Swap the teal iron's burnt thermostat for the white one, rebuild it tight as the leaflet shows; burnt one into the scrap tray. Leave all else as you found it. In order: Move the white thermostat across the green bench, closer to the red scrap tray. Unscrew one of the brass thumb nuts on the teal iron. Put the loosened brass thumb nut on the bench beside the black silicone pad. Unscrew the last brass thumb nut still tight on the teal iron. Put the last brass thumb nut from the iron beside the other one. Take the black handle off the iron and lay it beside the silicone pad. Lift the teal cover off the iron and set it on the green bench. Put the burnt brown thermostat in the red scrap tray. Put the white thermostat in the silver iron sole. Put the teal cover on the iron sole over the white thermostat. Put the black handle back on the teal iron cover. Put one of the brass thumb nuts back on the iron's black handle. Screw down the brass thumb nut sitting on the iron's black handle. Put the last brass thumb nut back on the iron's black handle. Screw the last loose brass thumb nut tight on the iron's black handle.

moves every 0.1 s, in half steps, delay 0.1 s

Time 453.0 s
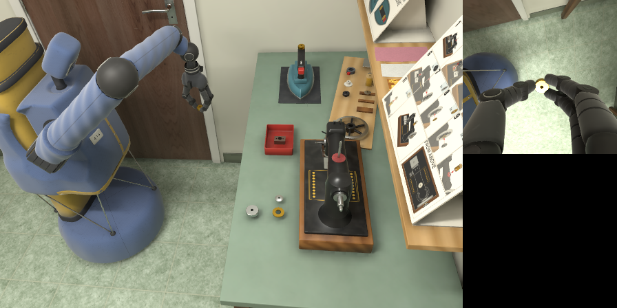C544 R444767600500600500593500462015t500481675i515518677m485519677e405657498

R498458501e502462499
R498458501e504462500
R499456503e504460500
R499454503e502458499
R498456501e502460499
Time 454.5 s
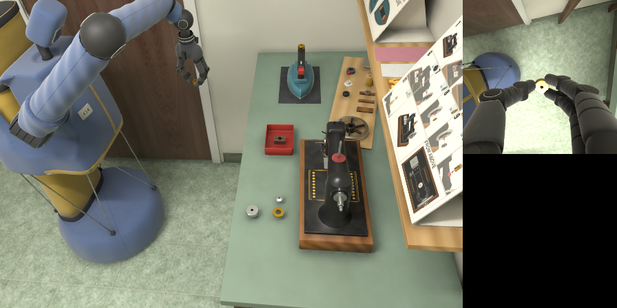C544 R444733600500600500593500462015t500481675i515518677m485519677e405624498

R499456503e503462501
R498458501e502462499
R498458501e502462499
R499460503e504462500
R499456503e504460500
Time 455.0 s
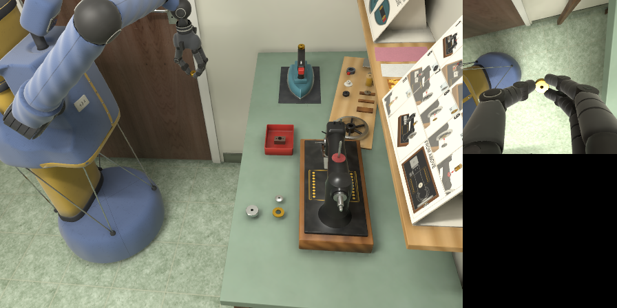C544 R444722600500600500593500462015t500481675i515518677m485519677e405613498

R498454501e502458499
R497452502e500458500
R498456504e502462499
R499458503e503464501
R499458503e502462499
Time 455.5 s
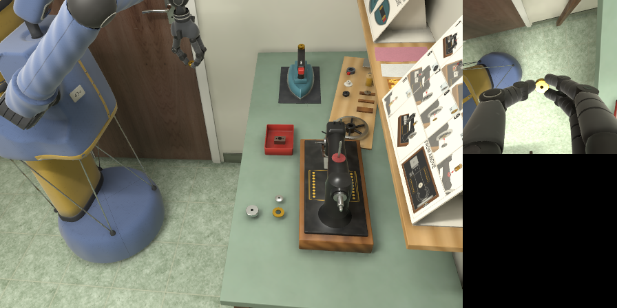C544 R444711600500600500593500462015t500481675i515518677m485519677e405601498

R498458501e502462499
R498458501e503462498
R499460503e504462500
R498464504e506464498
R497468502e507468500
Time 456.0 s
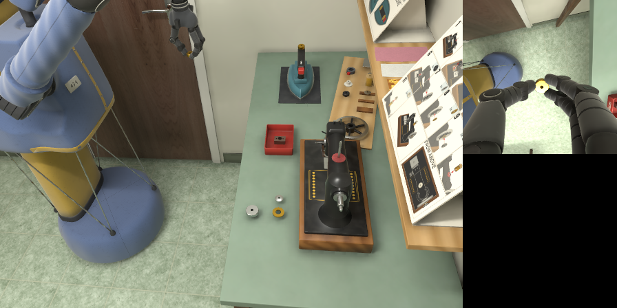C544 R444700600500600500593500462015t500481675i515518677m485519677e406590498

R498474501e504476500
R499482503e502486499
R499488503e502494499
hold
hold
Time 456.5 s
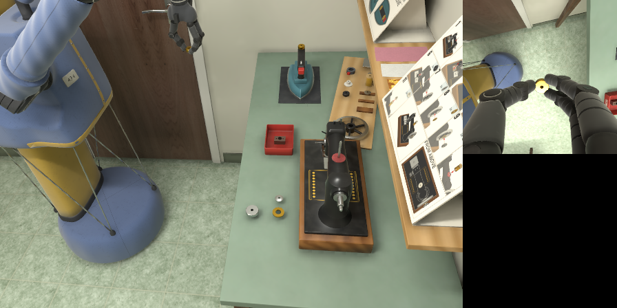C544 R444697600500600500593500462015t500481675i515518677m485519677e406586498

R497498502
hold
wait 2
B505501500
B512502500
Rm500483493 B519503500
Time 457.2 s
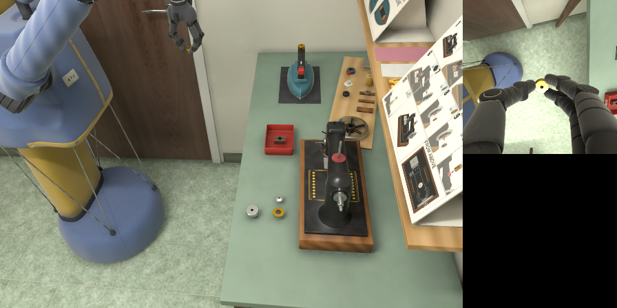C544 R445696600500600500593500462015t500481675i515518677m485519677e409586498

B525504500
B532505500
B538507500
B543508500
B547508500
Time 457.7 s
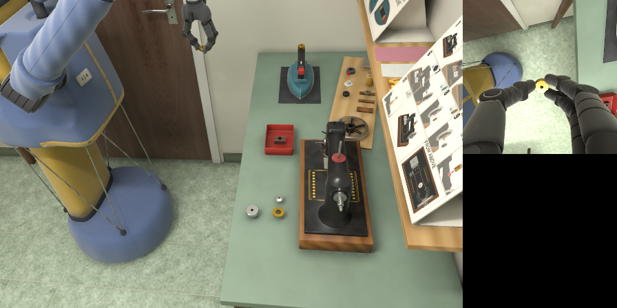C544 R462697599500600500593500462015t500481675i515518677m485519677e427586498

B551508500
B554509500
B556510500
B556510500
B557509501
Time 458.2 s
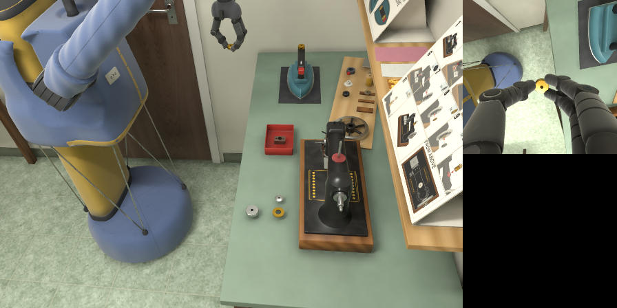C544 R491697598500600500593500462015t500481675i515518677m485519677e456586496

B555509501
B553509500
B551509500
B548508500
B543507500
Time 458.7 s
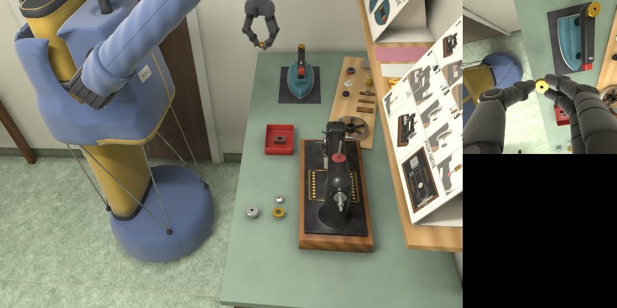C544 R520697597500600500593500462015t500481675i515518677m485519677e484586495

B538506500
B532506500
B526505500
B519503500
B512502500
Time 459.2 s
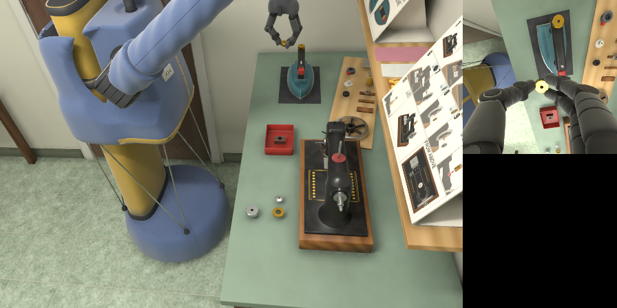C544 R538697596500600500593500462015t500481675i515518677m485519677e500586494

hold
hold
hold
R517504501500498500500
R536510501500494500500
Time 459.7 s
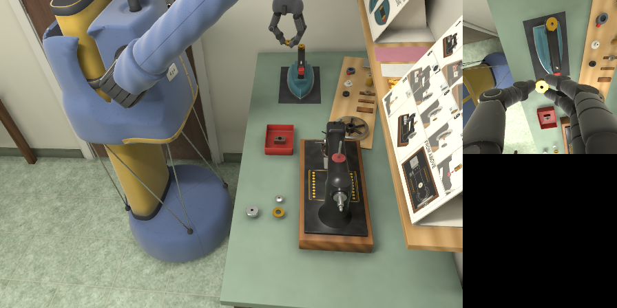C544 R540696596500600500593500462015t500481675i515518676m485519677e502587494

R546514502500492500500
R544514503500492500500
R535510504499494498500
R525506503499496498500
R515502502
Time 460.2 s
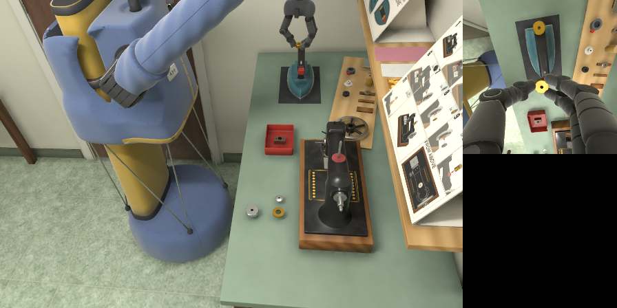C544 R551700596500600500595500468015t500481675i515518676m485519677e505589498

R509500499
R504500500
R504500502502498499500
hold
R499496503499500498500
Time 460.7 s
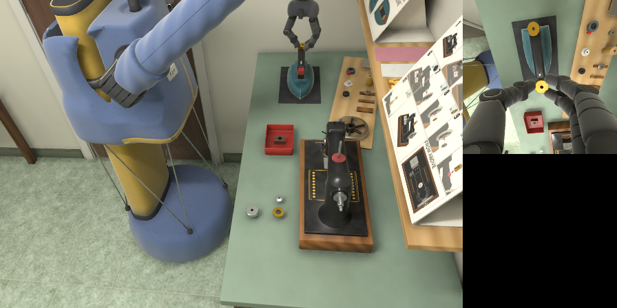C544 R553701596500600501595500470015t500481675i515518676m485519677e506590498

R498496501
hold
hold
hold
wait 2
R498498504
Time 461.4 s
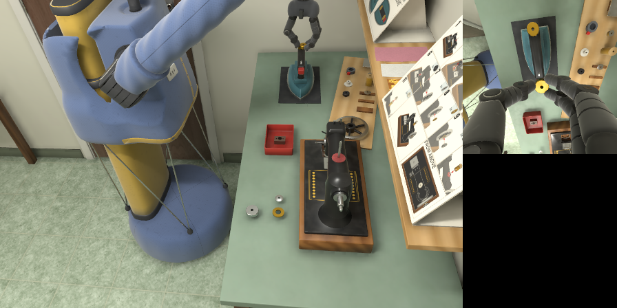C544 R553701595501600500595500469015t500481675i515518676m485519677e505589498

hold
R499498503
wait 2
R498508504501500502500
R497520502
R497532502
R495534503
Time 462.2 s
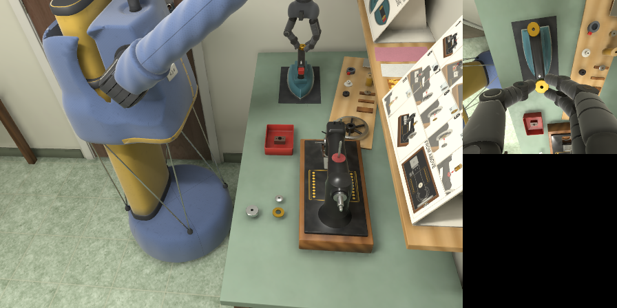C544 R553704595500600501595500469015t500481675i515518676m485519677e507592498

R496532505
R496526505
R495522503
R497518502
R498516501
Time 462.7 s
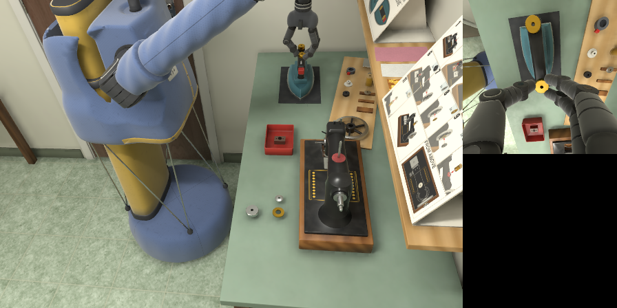C544 R552712596500600500595501469015t500481675i515518676m485519677e511596497

R498514501
R499512503
R499510503
R497510502
R497514502
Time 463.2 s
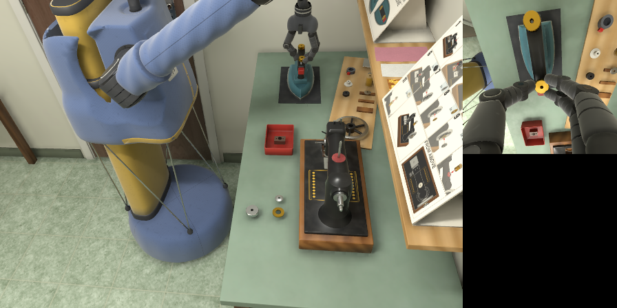C544 R553715596500600501595500469015t500481675i515517676m485519677e512597497

Rt500518493i500488496m500482493
R498510501498500501500t500519492i500487496m500481493
Rt500520491m500481492
Ri500490496
Rt500518492i500490496
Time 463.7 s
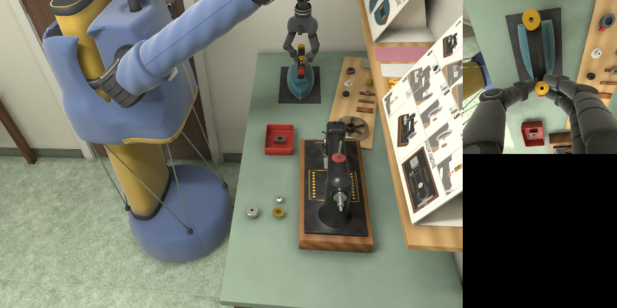C544 R553716596499600500595501469014t500481675i515516676m485519676e512598498

hold
Rm500482493
R497502502
R497500502
R498494501
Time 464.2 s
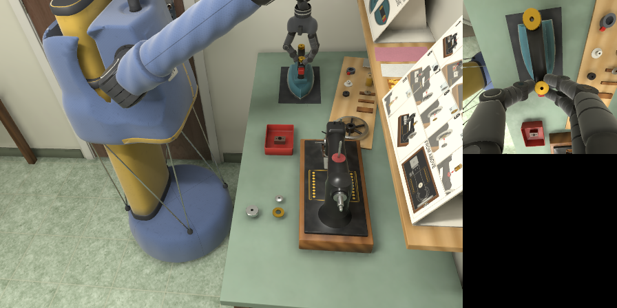C544 R552717596499600500595501469014t500481675i515516676m485519677e513598498

R498490501
R497492502
R493496504
R495498503
hold
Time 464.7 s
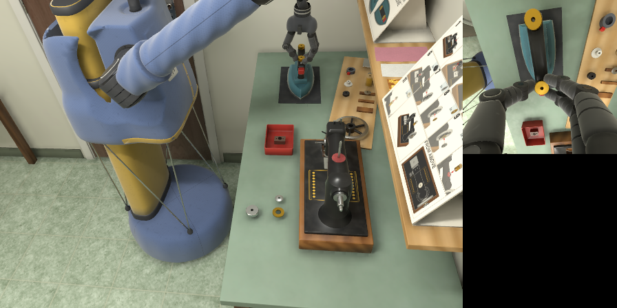C544 R552716596499600500595501469014t500481675i515516676m485519677e512598498

R498500501
R498502501
R498502504
R498502504
R498504504
R499506503
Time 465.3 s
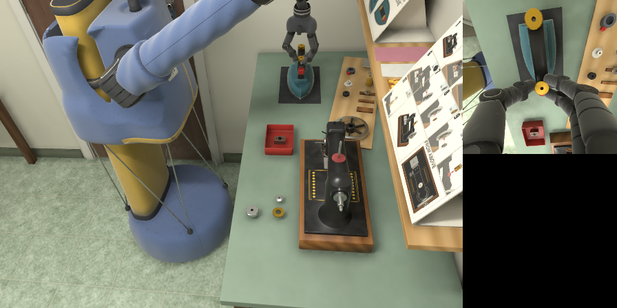C544 R552716596500600500595500469014t500481675i515516676m485519677e512598498

R499506503
R498508504
hold
Rt500520492i500490497m500481493
hold
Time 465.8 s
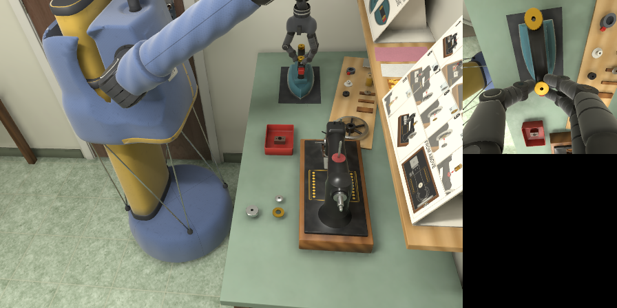C544 R552717596500600500595500469014t500481675i515516676m485519676e512598498

hold
hold
hold
Rt500517492i500490496m500482492
Rt500516493i500490497m500483493
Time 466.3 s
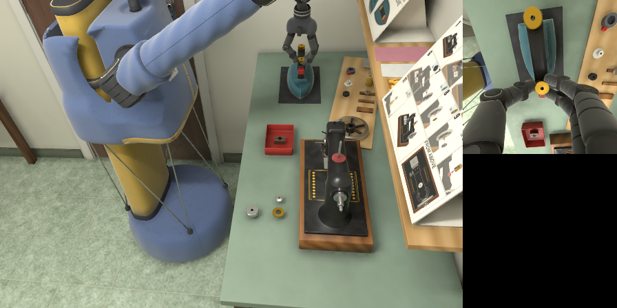C544 R552718596499600500595501469014t500482675i515517677m485520677e513598498

Rt500514494i500492497m500485494
R497496502t500507498i500496499m500492498
R497494502t500499500i500499500m500499500
Rt500498500i500501500m500501500
R498494504t500498500i500503500m500502500
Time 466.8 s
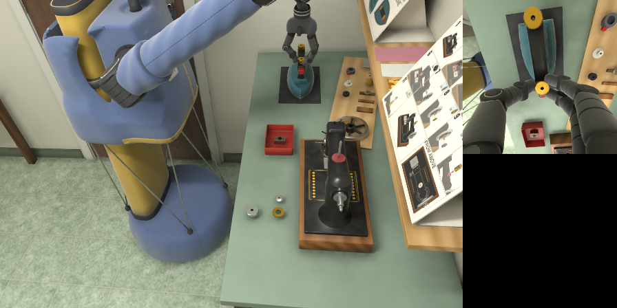C544 R552717596500600500595500469017t500480676i515518677m485521678e513598498

Rt500498499m500503499
hold
Ri500502500
Rt500499500i500501499
hold
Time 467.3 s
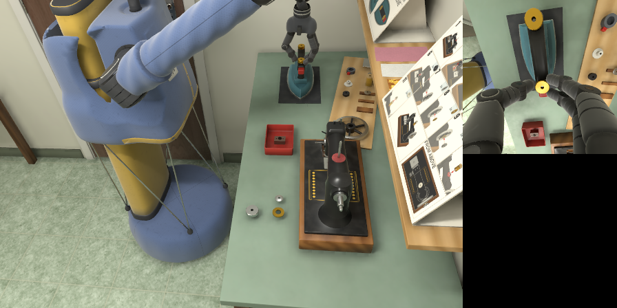C544 R552717596499600500595501469023t500477675i515522677m485525677e513598498

hold
R498498501t500498501i500503501m500502501
R500498500t500502501i500499502m500498501
R501498497t500502501m500497501
Rt500503501i500497501
Ri500496500m500495500
Rt500504499i500496499m500497499
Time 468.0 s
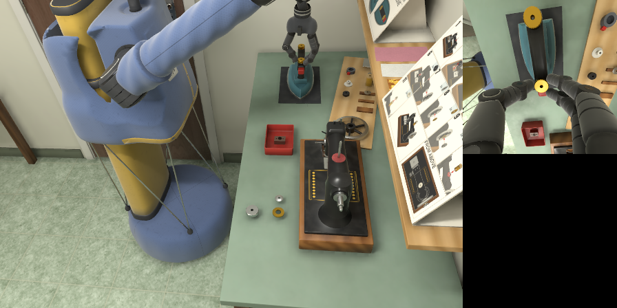C544 R552717596499600500595501469021t500478677i515521678m485522678e512598498

Rt500511495i500491496m500492497
Rt500512495
R498500501t500513496i500490497m500492498
R498500501t500513495i500490497m500491497
hold
Rt500514494i500489496
Rm500490497
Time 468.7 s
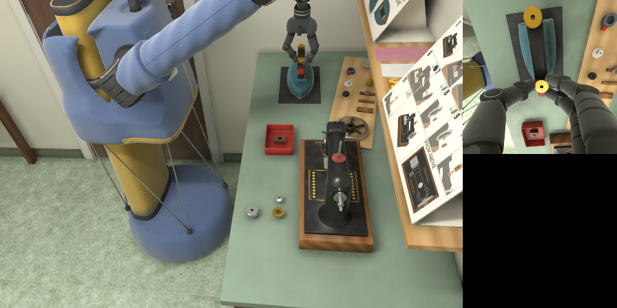C544 R552717596499600500595501469016t500481676i515519677m485519677e513598498

R498500501t500515494i500488496
hold
R498500501500506500500t500514494
R498500501500540500500
R499500503500578500500t500513495i500490497m500491497e515522493
R499500503500594500500
R498498504500598500500
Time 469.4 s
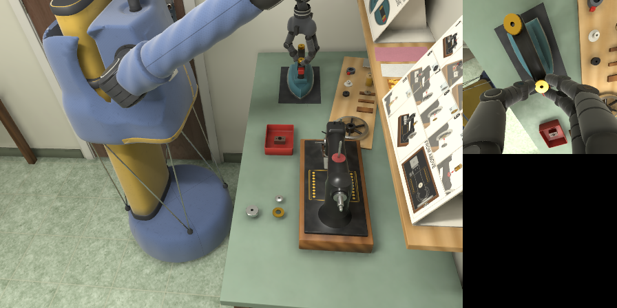C544 R552717596500600500571500430016t500481676i515519678m485519677e515602496

R499500503500598500500
R499500503498598501500
R499500503498598501500m500492498
R499500503500598500500t500512495e515528493
R498500501500598500500i500491497
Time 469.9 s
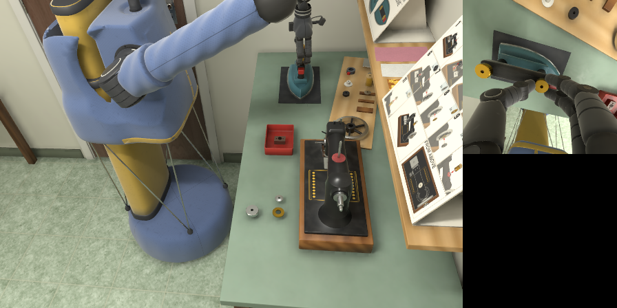C544 R553717596500600500488500401016t500481676i515519678m485520677e519609494

R497500502500598500500
R497500502500598500500t500512496m500493498
R497500502500594500500e507512500
R497500502498590501500i500492498m500494498e494486506
R495500503498592501500t500512496i500493498
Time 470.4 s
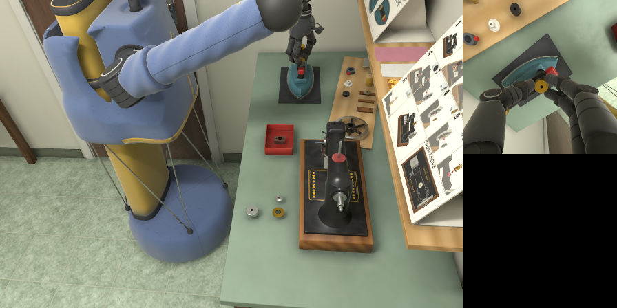C544 R553717595500600500416500445016t500480676i515518678m485519677e521612493

R497500502500596500500e507516496
R497500502500596500500t500511496i500494498m500496499e500502496
R494500502500594500500t500510496e494488502
R495500503500590500500t500509497i500495499m500496499
R495500503500590500500m500497499e508518495
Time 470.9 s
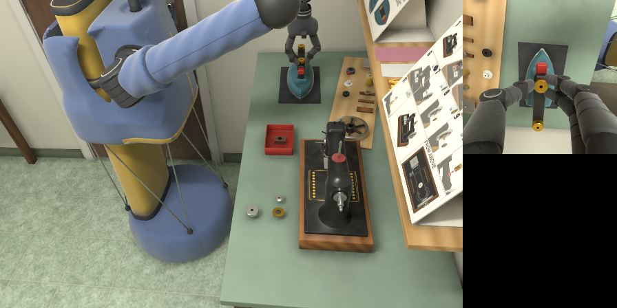C544 R553717595501600500404501528017t500479677i515518678m485519677e520612493

R497500502501590502500i500496499e507516496
R495500503501590502500t500509497e497492502
R495500503500590500500e497492502
R495500503500590500500t500508497i500497498m500498499
R495500503500590500500i500497499e508516497
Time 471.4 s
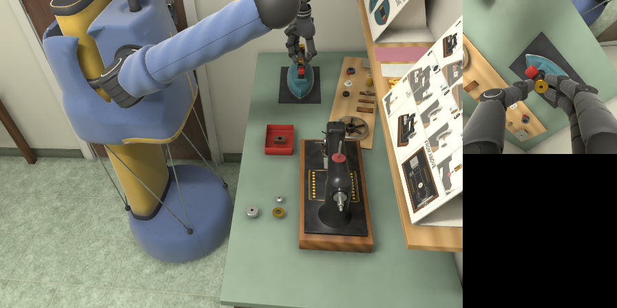C544 R553717595501600500457500590017t500479677i515518678m485519678e521613492

R495500503500588500500e496490505
R496498505500592500500t500510496i500494498m500495498e498492504
R496498505500594500500t500513495i500492497m500492498
R496500505501594502500i500492497e505512497
R496500505501592502500i500492497e495490503
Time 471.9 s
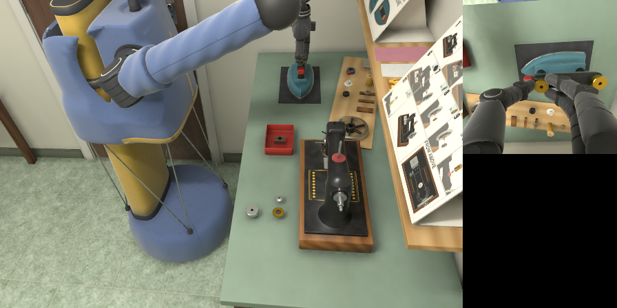C544 R552717595500600500540500591016t500480676i515518677m485519677e521613493

R496498505500590500500
R496498505500592500500e508516497
R498500504500590500500
R498500504500558500500
hold
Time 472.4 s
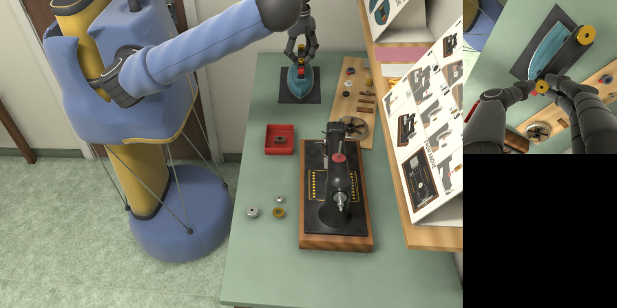C544 R552717595500600500592500539016t500481676i515518677m485520678e522615492

hold
R499498503500500500500t500511496i500493498m500493498
hold
Rt500508497i500495498m500495498
Rt500503499i500498499m500498499e495490503
R499496503500498500500t500499500i500501500m500501500e489476505
R498492501500486500500t500498500i500502500m500502500e485470507
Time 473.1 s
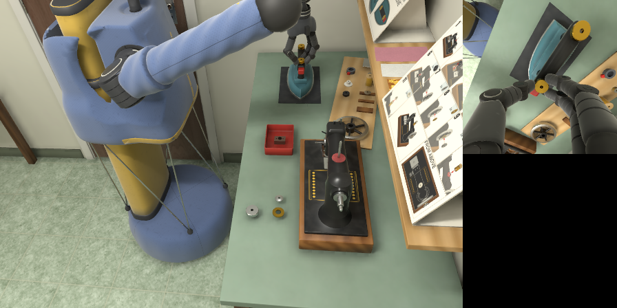C544 R552717595500600500592500538018t500479676i515519678m485520678e520612493

R498492501500474500500t500497500i500503500m500503500e494488502
R499492503500470500500t500496500i500504500m500504500
R500496500500464500500t500492500i500508500m500509500
R498496501500442500500t500493500m500507500
R498496501500418500500m500504500
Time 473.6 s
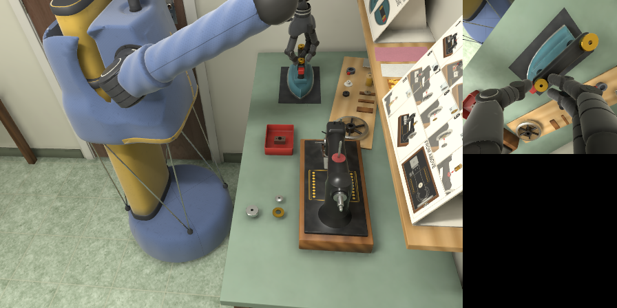C544 R552716595500600500574500568034t500471676i515527678m485529678e518609493

R498496501499406498500e485476507
R501498502499402498500t500499500
R501496502500400500500e485472510
R501498502500400500500
R501496502500402500500e485474510
